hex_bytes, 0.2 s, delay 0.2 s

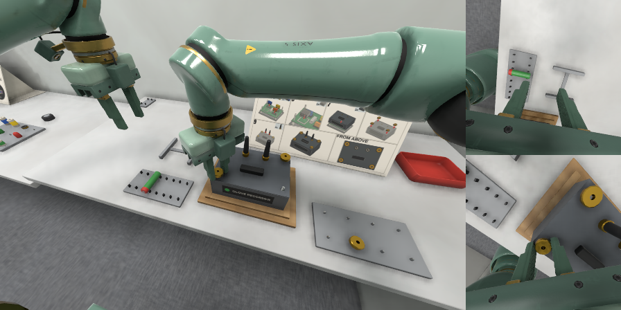R -34 274 226, 0 100 0, 79 0 61, 25. L -242 195 321, 0 100 0, 27 0 96, 45. Base. Camera 1187, 0 70 71, 100 0 0

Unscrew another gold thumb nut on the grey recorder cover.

8008008007FF801685CEE800800800800800800980800800800
